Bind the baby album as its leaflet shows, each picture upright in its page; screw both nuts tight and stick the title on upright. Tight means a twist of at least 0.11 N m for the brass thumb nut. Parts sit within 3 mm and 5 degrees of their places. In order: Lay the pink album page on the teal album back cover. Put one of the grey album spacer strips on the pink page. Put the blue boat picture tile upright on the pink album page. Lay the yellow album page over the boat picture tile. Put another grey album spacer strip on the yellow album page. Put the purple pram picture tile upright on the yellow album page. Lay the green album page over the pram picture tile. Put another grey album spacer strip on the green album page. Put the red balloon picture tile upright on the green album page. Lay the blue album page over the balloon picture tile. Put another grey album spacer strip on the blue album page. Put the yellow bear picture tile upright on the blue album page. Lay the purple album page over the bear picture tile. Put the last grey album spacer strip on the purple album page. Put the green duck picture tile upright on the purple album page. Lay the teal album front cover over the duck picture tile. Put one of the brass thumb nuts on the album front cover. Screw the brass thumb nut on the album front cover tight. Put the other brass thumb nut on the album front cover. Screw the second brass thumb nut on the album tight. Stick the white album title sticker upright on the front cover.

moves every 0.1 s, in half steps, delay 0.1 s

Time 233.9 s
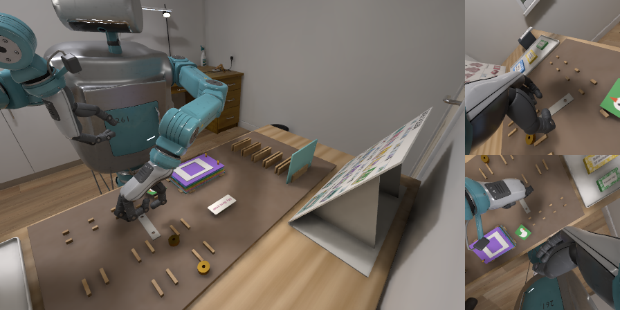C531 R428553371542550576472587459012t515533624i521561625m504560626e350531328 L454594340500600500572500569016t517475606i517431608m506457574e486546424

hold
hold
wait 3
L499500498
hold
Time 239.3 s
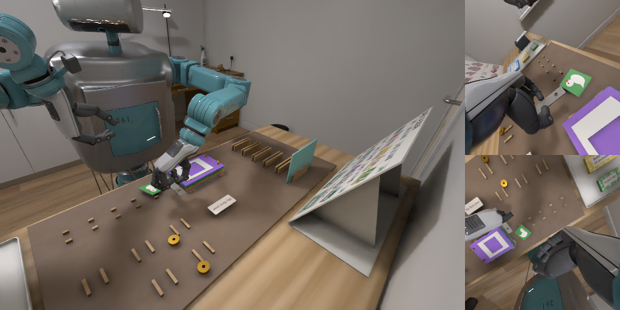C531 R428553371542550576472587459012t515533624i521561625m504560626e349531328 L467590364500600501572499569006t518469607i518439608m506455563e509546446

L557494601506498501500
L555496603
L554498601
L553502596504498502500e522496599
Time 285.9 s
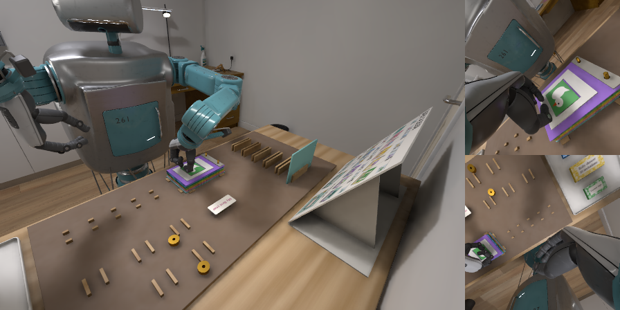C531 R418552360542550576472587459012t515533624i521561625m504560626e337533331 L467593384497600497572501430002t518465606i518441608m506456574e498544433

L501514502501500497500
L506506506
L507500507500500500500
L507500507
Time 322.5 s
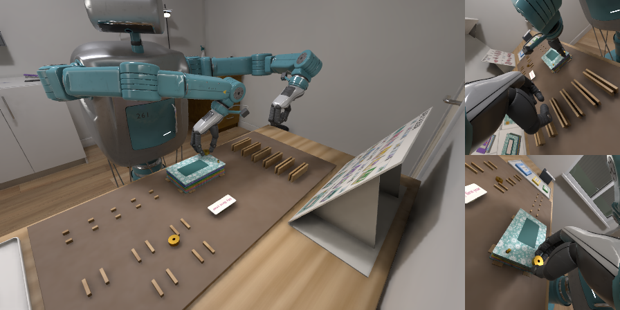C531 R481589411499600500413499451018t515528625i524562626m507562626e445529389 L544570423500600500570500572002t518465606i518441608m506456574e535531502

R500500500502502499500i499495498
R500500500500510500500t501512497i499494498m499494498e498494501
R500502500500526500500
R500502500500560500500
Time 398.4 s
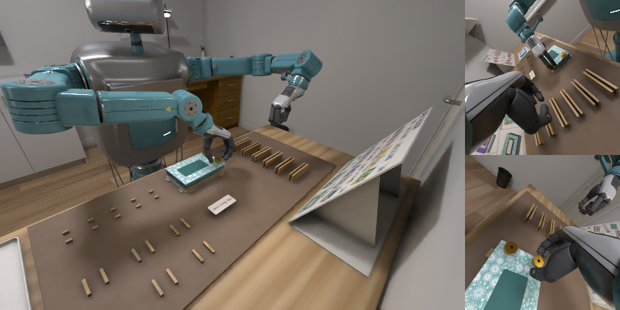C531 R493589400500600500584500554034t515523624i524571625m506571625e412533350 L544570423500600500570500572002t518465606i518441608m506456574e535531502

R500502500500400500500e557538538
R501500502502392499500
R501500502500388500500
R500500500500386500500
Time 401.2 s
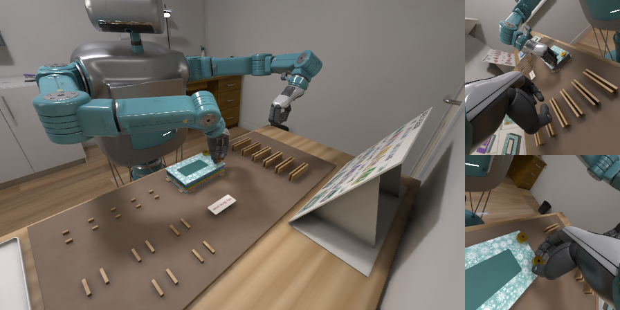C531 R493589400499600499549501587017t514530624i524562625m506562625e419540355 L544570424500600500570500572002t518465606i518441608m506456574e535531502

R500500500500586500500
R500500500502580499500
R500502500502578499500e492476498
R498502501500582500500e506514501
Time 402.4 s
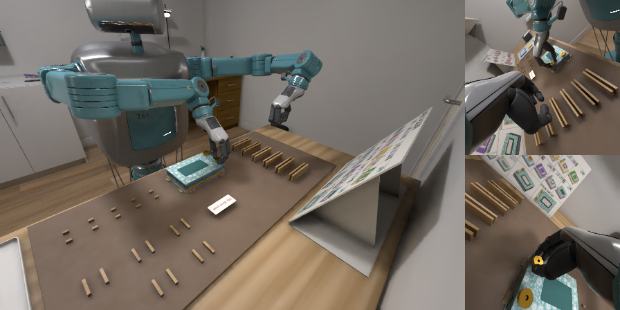C531 R493589400501600501554500416017t515530624i525562625m506562625e430531364 L544570424500600500570500572002t518465606i518441608m506456574e535531502

R501500502499604503500t504511497i498493498e553506573
R500500500499604503500e547510572
R498500501499604503500e539496570
R498500501499604503500e535480570
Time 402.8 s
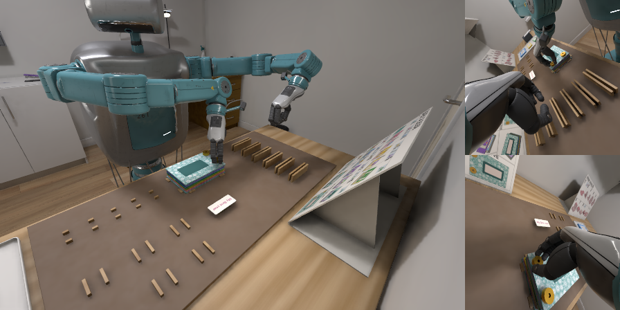C531 R493590400501600500482501402017t515530624i524562625m506562625e440533378 L544570424500600500570500572002t518465606i518441608m506456574e535531502

R498500501499600503500e529478569
R500500500500566500500
hold
R500500500500504500500
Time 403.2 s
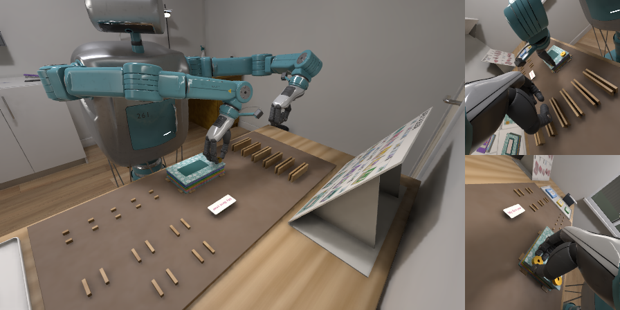C531 R493589400500600500432500427017t516530624i524562625m506562625e446530391 L544570424500600500570500572002t518465606i518441608m506456574e535531502

hold
hold
hold
R500500500500494500500t502508498i499495498m500498499
R500500500500486500500t501502500i500499500m500499500
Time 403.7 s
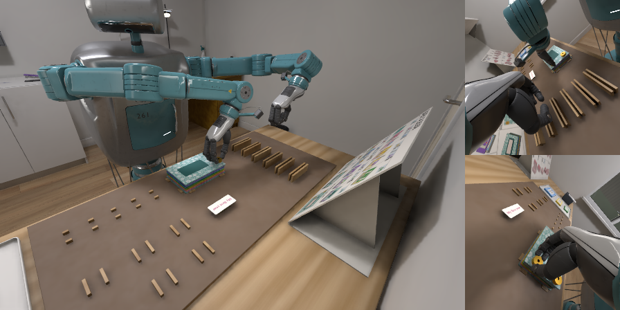C531 R493589400500600500430500428017t516530624i524562626m506562625e446530391 L544570423500600500570500572002t518465606i518441608m506456574e535531502

R500502500500474500500t500499500i500501500m500501500
R500502500500460500500t500499500i500501500m500502500e490500476
R500500500500432500500t499498500i500502500m500503500e482506457
R500500500500404500500t499497500i500502500m500503500e471502438
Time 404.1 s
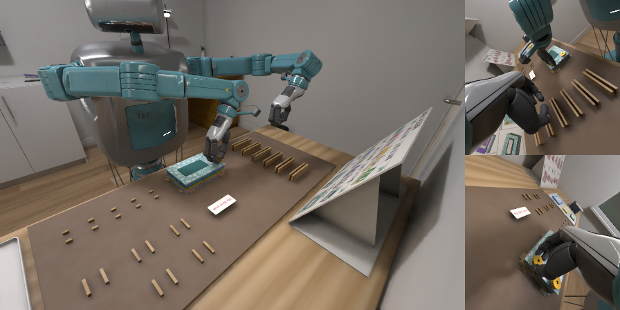C531 R493590400500600500445500416019t516529624i524564626m506562625e445530388 L544570424500600500570500572002t518465606i518441608m506456574e535531502

R500500500502392499500t499493500i500507500m500507500
R500500500501390502500e452502424
R499500498500390500500t500497500
R500502500500390500500
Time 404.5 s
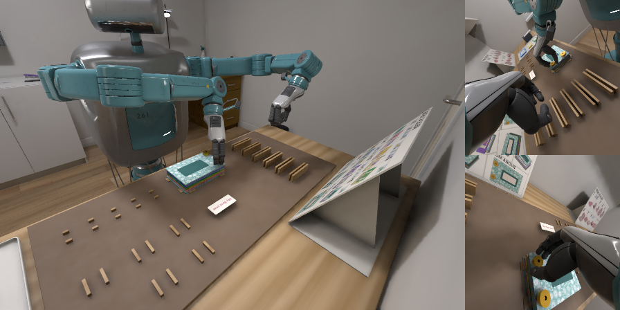C531 R493589400500600500518500402031t515523624i524569626m506569625e438530374 L544570424500600500570500572002t518465606i518441608m506456574e535531502

R500500500500388500500
R498500501501388502500
R497500499501390502500e427500440
R499502498503392501500
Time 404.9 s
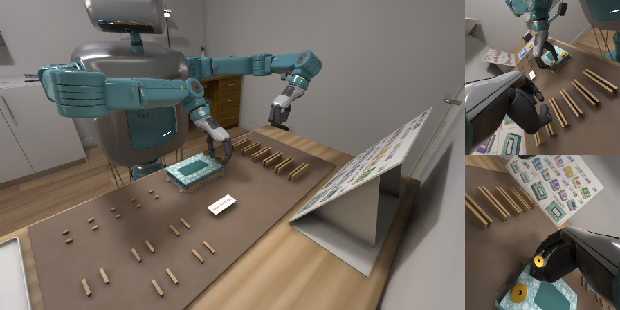C531 R493589400500600499585500447033t515523624i524571626m506571625e424529359 L544570424500600500570500572002t518465606i518441608m506456574e535531502

R500502500503398501500e444500464
R502500499503406501500
R502498499502416499500
R503500498502420499500
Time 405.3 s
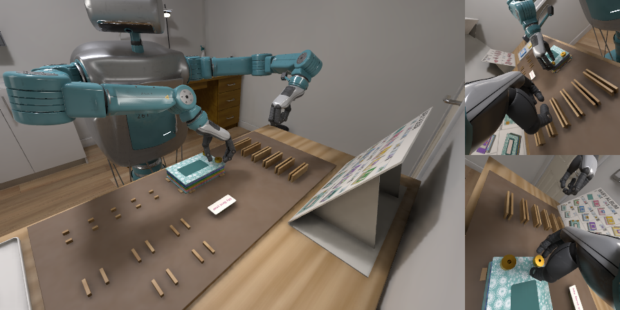C531 R492590400499600499599501512033t515523624i524571626m506571625e412529351 L544570423500600500570500572002t518465606i518441608m506456574e535531502

R502500499503420501500e508530502
R502500499503418501500
R502500499500412500500
R500502500500400500500
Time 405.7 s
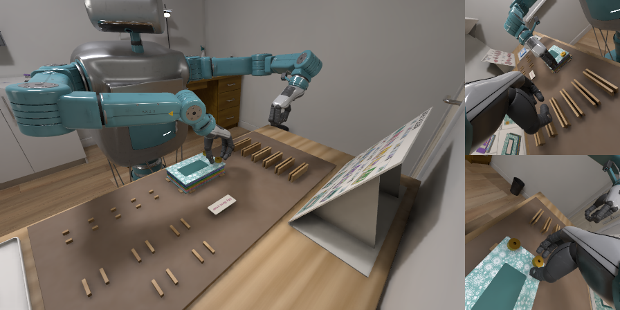C531 R493589400500600500570500572033t515523624i524571626m506571625e413536351 L544570423500600500570500572002t518465606i518441608m506456574e535531502

R501500502500392500500e574524555
R501500502500388500500
R500500500499388498500
R498500501499388498500e589486605
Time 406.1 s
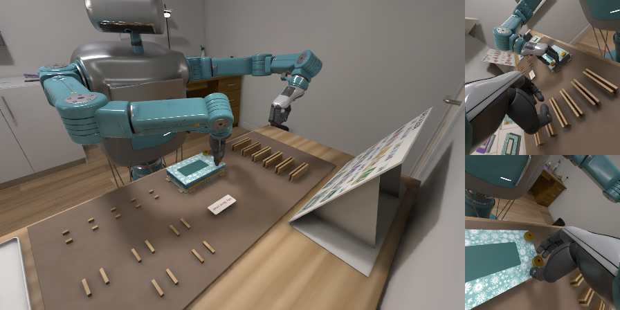C531 R493590399500600501500499600033t515523624i524571626m506571625e428542362 L544570423500600500570500572002t518465606i518441608m506456574e535531502

R498500501498408501500
R501498502497452502500
R501500497496486500500
R500500496
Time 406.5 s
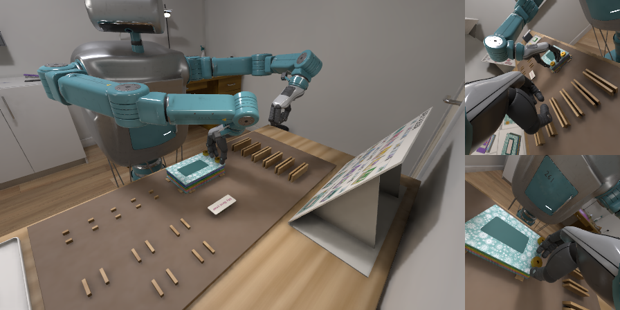C531 R493589400500600502442498582033t515523624i524571626m506571625e441540380 L544570424500600500570500572002t518465606i518441608m506456574e535531502

hold
hold
hold
hold
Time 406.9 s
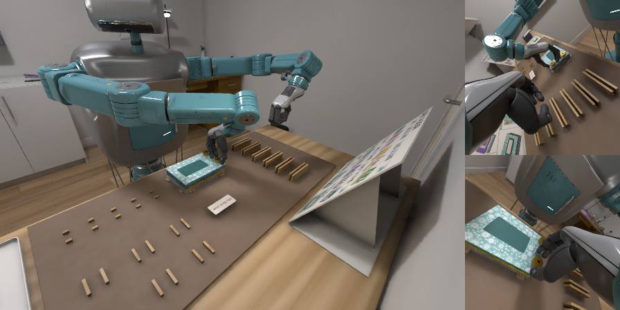C531 R493589400500600500442500581033t515523624i524571626m506571625e441540380 L544570423500600500570500572002t518465606i518441608m506456574e535531502

R502502499
hold
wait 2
Rt500506500i500494500m500496501
hold
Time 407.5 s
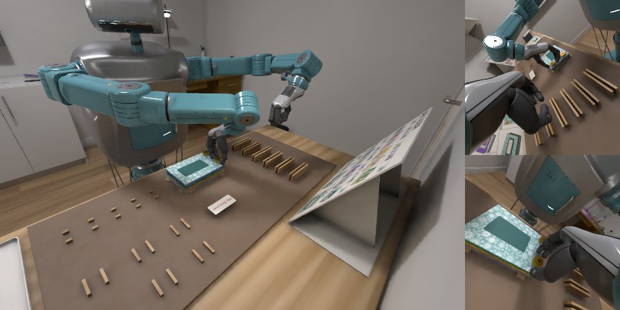C531 R493590399500600500442500581033t515523624i524571626m506571625e441540380 L544570423500600500570500572002t518465606i518441608m506456574e535531502

Rt500506500i500494500m500496501
Rt500505500i500494500m500494500
Rt499500500i500494500m500494500
Rt500499500i500494500m500494500
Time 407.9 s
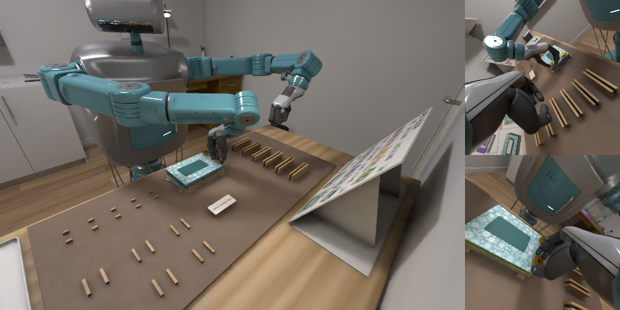C531 R493590399500600500442500581022t515528625i524564626m506566626e441540380 L544570423500600500570500572002t518465606i518441608m506456574e535531502

Ri499499499m500494499
Rt500506499i499497499m500498499
Rt501511497i499496498m500498498
Rt501514496i499494498m500497497
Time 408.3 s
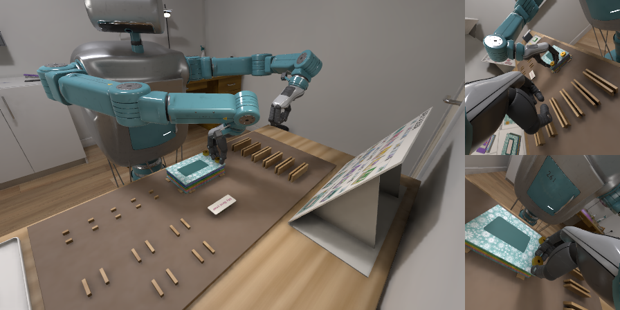C531 R493590400500600500442500581019t515528625i524562626m506561626e441540380 L544570424500600500570500572002t518465606i518441608m506456574e535531502

R500500500500504500500t501511497m500496498
R500500500500514500500t501509498
R500500500500538500500
R500500500500570500500t501510498
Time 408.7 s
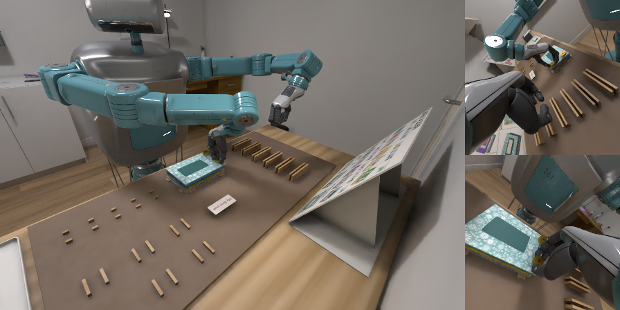C531 R493590399500600500445500584017t515529624i524562625m506562625e441540379 L544570423500600500570500572002t518465606i518441608m506456574e535531502

R502500499500594500500e425506407
R502500499500602500500t501511497
R499500498502604499500m500495498
R499500498502604499500e419480435
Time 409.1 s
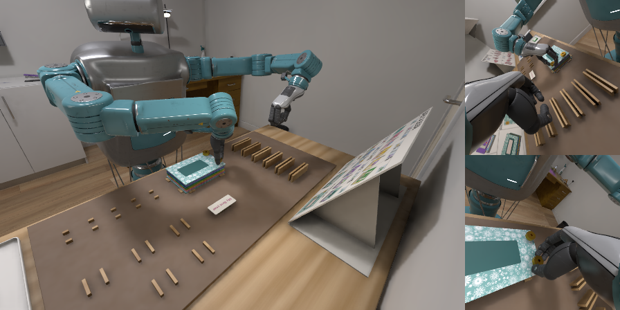C531 R493590399499600499513501599017t515530624i524562625m507562625e427542362 L544570423500600500570500572002t518465606i518441608m506456574e535531502

R502500499502600499500i499494498
R502500499500592500500
R501500497502586499500
R499500498502580499500
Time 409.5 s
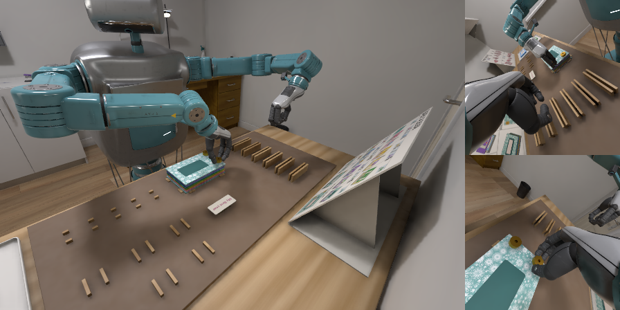C531 R493590400499600499575501566017t514530624i524561625m507562625e414535351 L544570424500600500570500572002t518465606i518441608m506456574e535531502

R500500500500576500500e493466500
R500502500500582500500e507508503
R500502500500590500500t503511498
R502500499500598500500
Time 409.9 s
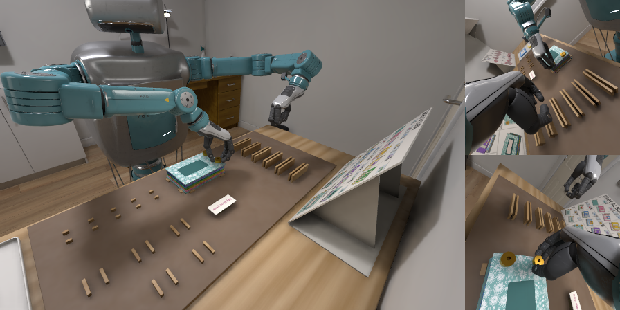C531 R493590400499600500599501513017t514530624i524561625m507562625e412529351 L544570424500600500570500572002t518465606i518441608m506456574e535531502

R502500499500602500500
R502500499499604498500
R500500500498604501500e568500556
R500500500498604501500
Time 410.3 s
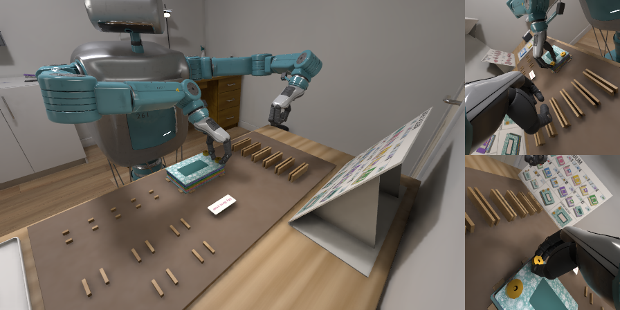C531 R493590399500600501582500442017t515529625i524561625m507562625e422531357 L544570423500600500570500572002t518465606i518441608m506456574e535531502

R500500500498604501500
R500502500498604501500e560518569
R500502500498604501500e555510572
R500500500498604501500e546506570
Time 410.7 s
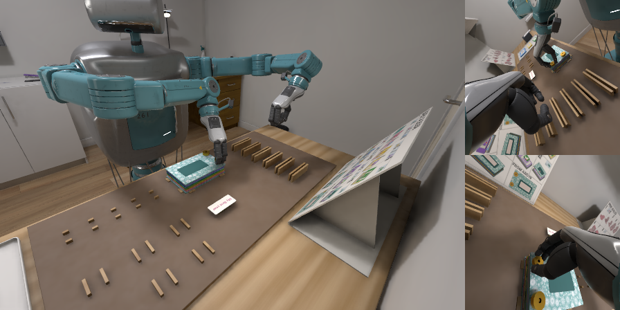C531 R493590399501600500519500402017t515529625i524561625m507562625e436533371 L544570424500600500570500572002t518465606i518441608m506456574e535531502

R500500500501604502500e538492568
R500502500501602502500e535480570
R500500500498598501500e525476567
R500500500500564500500
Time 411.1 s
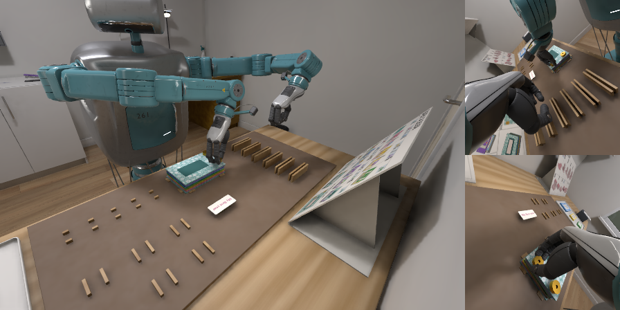C531 R493590399500600501454500411017t515529625i524561625m507562625e444532386 L544570423500600500570500572002t518465606i518441608m506456574e535531502

R501500502500524500500
R500500500500504500500t503510497i499496499m499495498
Rt502508498i499497500m499496499
hold
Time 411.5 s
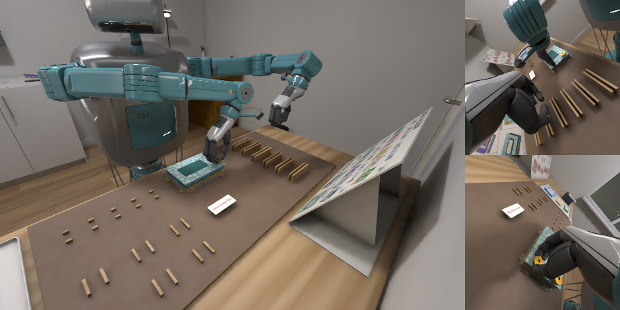C531 R493590399500600500430500428017t515529625i524561625m507562625e446531392 L544570423500600500570500572002t518465606i518441608m506456574e535531502

R500500500
R500500500500498500500t501506499i500497499m500497499
R500500500500494500500t500502500i500499500m500499500
R500500500500486500500t500499500i500501500m500501500
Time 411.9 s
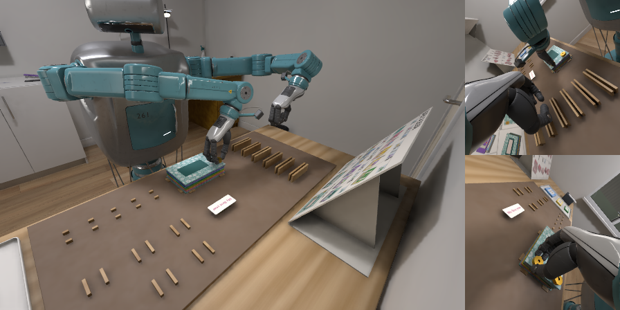C531 R493590399500600500431500428017t516529625i524561626m506562626e446531391 L544570423500600500570500572002t518465606i518441608m506456574e535531502

R500500500500474500500t500499500i500502500m500502500
R500500500500456500500t500498500i500502500m500503500e490502473
R500500500500430500500t500498500i500503500m500503500e481504455
R500500500500408500500t500494500i500507500m500506500e473504442
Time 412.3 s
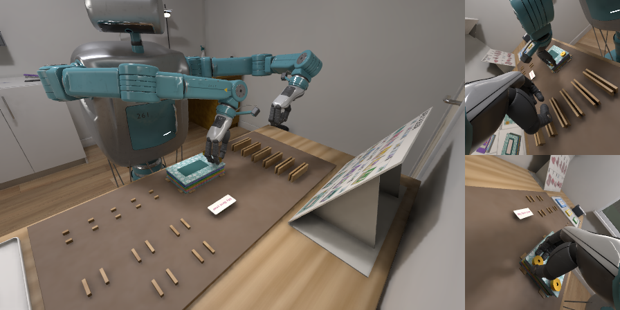C531 R493590399500600500452500412022t515527625i524564626m506565626e445530388 L544570424500600500570500572002t518465606i518441608m506456574e535531502

R500500500500398500500i500507499m500506499
R500500500502396499500t500497499e458506429
R499500498502398499500i499502500m500502500
R499502498500398500500
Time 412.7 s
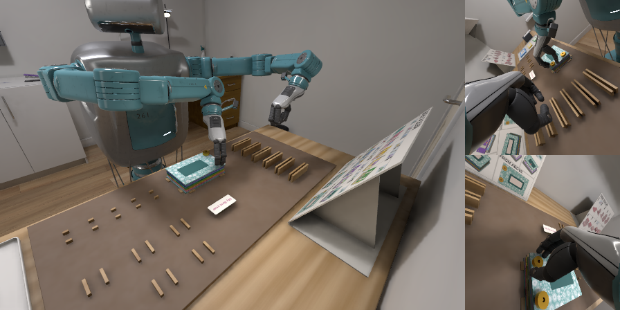C531 R493590399500600500525500403033t515522625i524571625m506571625e438530375 L544570424500600500570500572002t518465606i518441608m506456574e535531502

R500500500500396500500
R500500500501396502500e431490435
R500500500501396502500
R500500500502398499500
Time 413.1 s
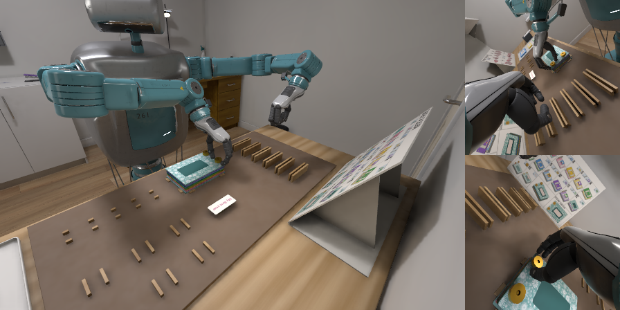C531 R493590399499600500586500448033t515523624i523571626m506571625e425529360 L544570423500600500570500572002t518465606i518441608m506456574e535531502

R500502500502400499500e441504459
R499502498503406501500
R501500497503414501500
R502500499503420501500
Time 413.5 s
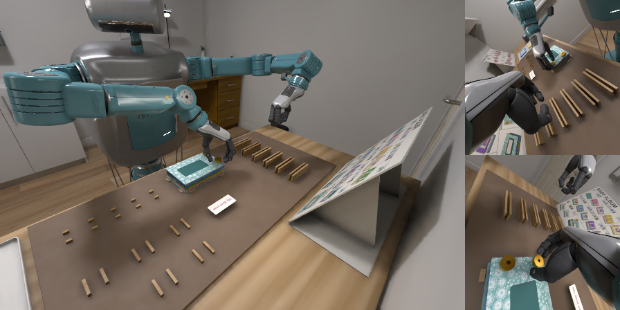C531 R493590400500600499599500510033t515523624i523571626m506571625e413529351 L544570423500600500570500572002t518465606i518441608m506456574e535531502

R503500498502424499500
R502500499500422500500
R500500500500416500500
R501500502500410500500
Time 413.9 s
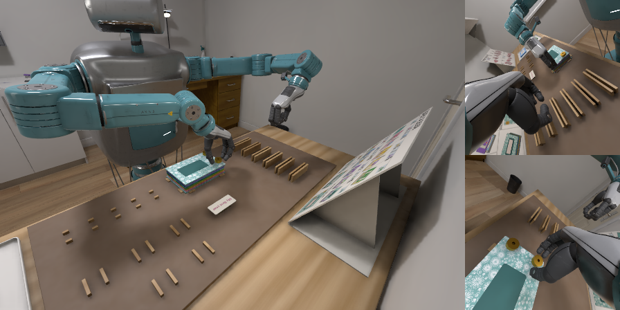C531 R493590399500600500572500569033t515523624i523571626m506571625e412535350 L544570423500600500570500572002t518465606i518441608m506456574e535531502

R501500502500402500500
R500500500500400500500e572518554
R500500500500430500500
R500500500500470500500
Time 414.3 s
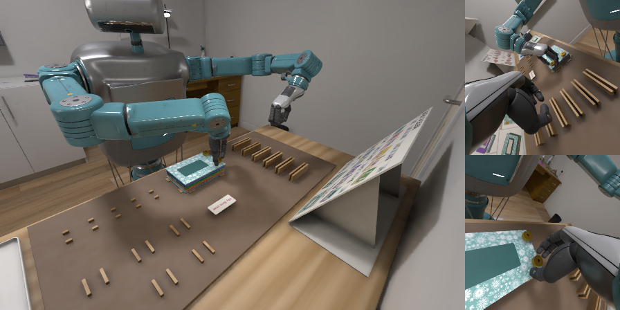C531 R493590399500600501512499599033t515523624i523571626m506571625e424543358 L544570424500600500570500572002t518465606i518441608m506456574e535531502

hold
R500500500
Rt500501501i500497500m500498500
Rt500504501i500494500m500495500
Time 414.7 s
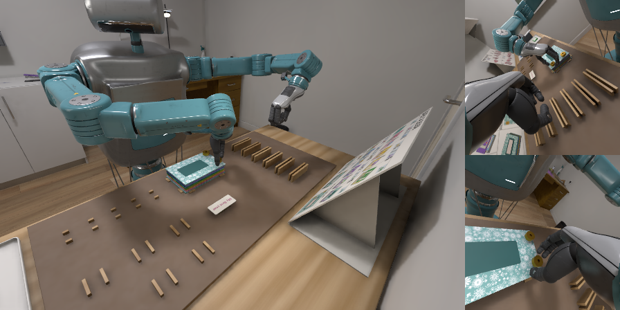C531 R493590399500600501506499600033t515523624i523571626m506571625e427543361 L544570423500600500570500572002t518465606i518441608m506456574e535531502

Rt500505500i500493500m500495500
Rt500506500i500493500m500495500
Rt500506500i500493500m500495500
Rt500505500i500493500m500495500
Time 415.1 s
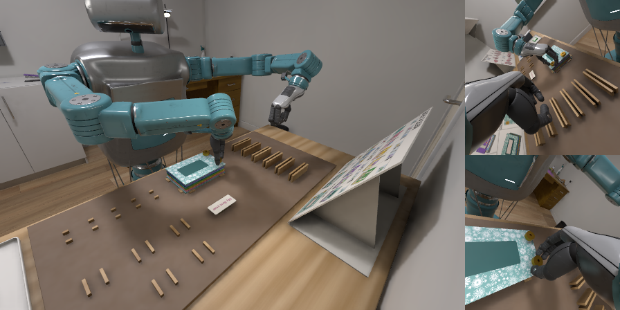C531 R493590399500600501506499600022t516528625i524563626m506565626e427543361 L544570423500600500570500572002t518465606i518441608m506456574e535531502

Rt500500499i500498499m500494499
R500502500500508500500t500503499i500497499m500499500
R500502500500522500500t500507498i499494498m500498499
R501502497498552501500t500512497i499493498m500497498
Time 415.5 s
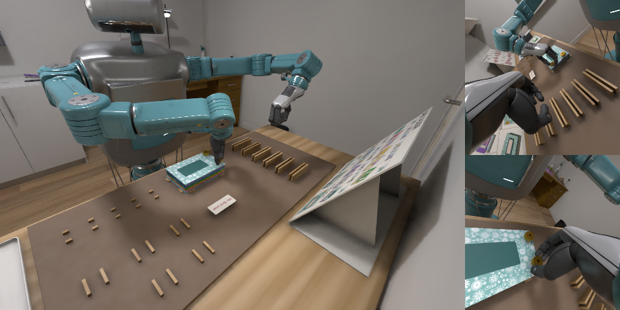C531 R493590400500600501510500599019t515528625i524561626m506562626e426543361 L544570424500600500570500572002t518465606i518441608m506456574e535531502

R501502497498584501500t501513497i499493498m500496498e440478453
R501500497499594498500i499492498m500495498
R499500498501590497500t502512497
R499500498502584499500
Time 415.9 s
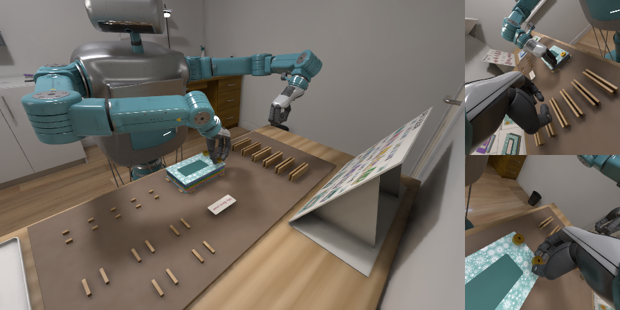C531 R493590399500600499563501578016t514530624i525561626m506562625e416539353 L544570424500600500570500572002t518465606i518441608m506456574e535531502

R502500499502580499500t503512497
R500502500500576500500e496466500
R498502501500580500500e503508501
R500502500500588500500
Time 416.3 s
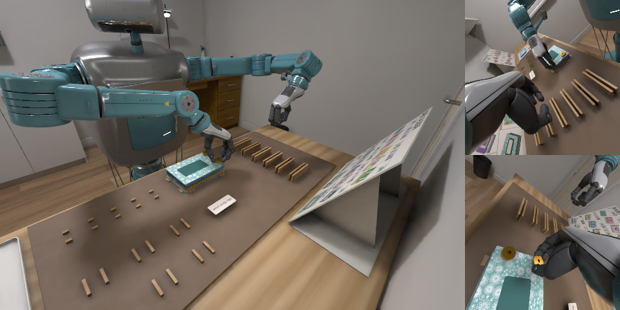C531 R493590399500600499595500530016t515530624i525560626m506562625e412530350 L544570424500600500570500572002t518465606i518441608m506456574e535531502

R502502499500598500500
R502502499500604500500
R500502500500606500500
R500502500500606500500
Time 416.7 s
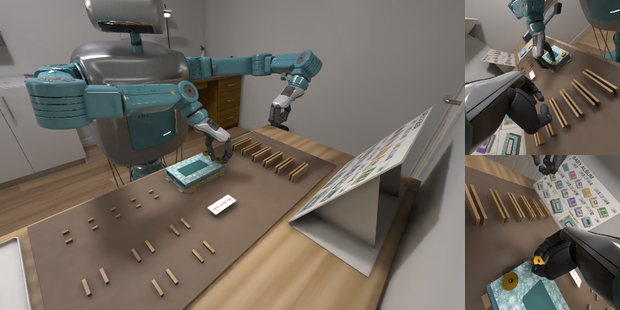C531 R493590399500600500591500460016t514530624i525560626m506562625e419532354 L544570424500600500570500572002t518465606i518441608m506456574e535531502

R500500500500606500500e569494565
R500500500498604501500t504512497
R503500501498604501500
R503502501499606503500e555520572
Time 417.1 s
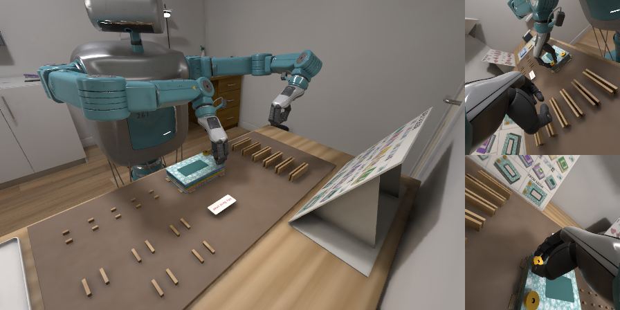C531 R493590399501600500537500407016t514529625i525560626m506561625e433533367 L544570424500600500570500572002t518465606i518441608m506456574e535531502

R500502500501606502500e546502570
R500500500501606502500e540480572
R501500502499606503500t505513497e531470572
R501500502498598501500e529476569
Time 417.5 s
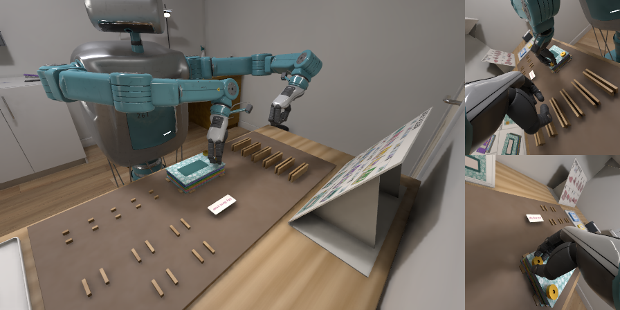C531 R493590399500600500461500408016t514529625i525559626m506561625e442533382 L544570424500600500570500572002t518465606i518441608m506456574e535531502

R503500501500562500500
R503500501502524499500
Rt506512497i497492497
hold
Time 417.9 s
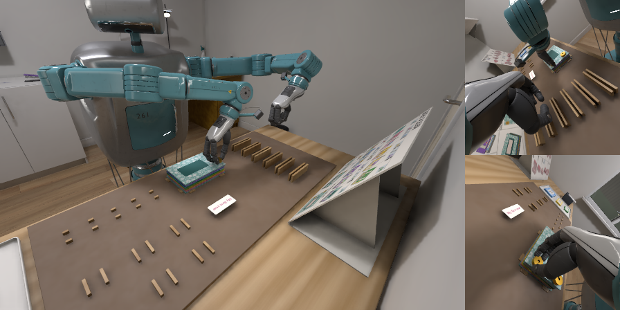C531 R493590399500600499430500428016t515530625i525560626m506562625e446531391 L544570423500600500570500572002t518465606i518441608m506456574e535531502

hold
hold
R500500500503494501500t503508499i499495499m500497499
R500500500503486501500t500501500i500499500m500499500
